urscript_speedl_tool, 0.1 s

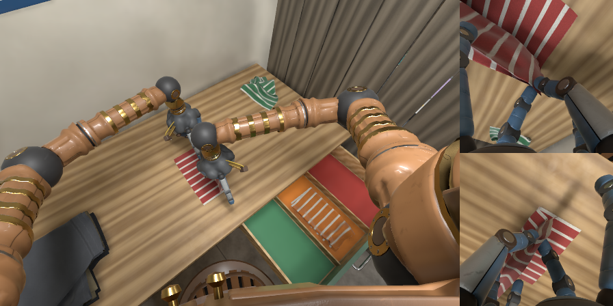R -34 788 408, 13 99 9, -93 15 -33, 0, tips 0 -9 179, 115 0 177, 1 11 180, -115 0 177. L -165 789 601, 13 99 9, -92 15 -36, 0, tips 0 8 179, 115 0 177, -1 -12 179, -115 0 177. Base. Head -15 57. Camera 1739, 0 84 54, 100 0 0

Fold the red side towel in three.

speedl(in_tool([-0.028, -0.099, -0.004, -0.15, 0.06, -0.05]), a=5) # right
rq_move(254) # right
set_thumb([0.000, 0.000, 0.000]) # right
set_index([0.000, 0.000, 0.000]) # right
set_middle([0.000, 0.000, 0.000]) # right
set_ring([0.000, 0.000, 0.000]) # right
speedl(in_tool([-0.022, -0.092, -0.006, -0.18, 0.02, -0.03]), a=5) # left
rq_move(255) # left
set_thumb([0.000, 0.000, 0.000]) # left
set_index([0.000, 0.000, 0.000]) # left
set_middle([0.000, 0.000, 0.000]) # left
set_ring([0.000, 0.000, 0.000]) # left
set_base([0.000, 0.000, 0.00])
set_head([0.00, 0.00])
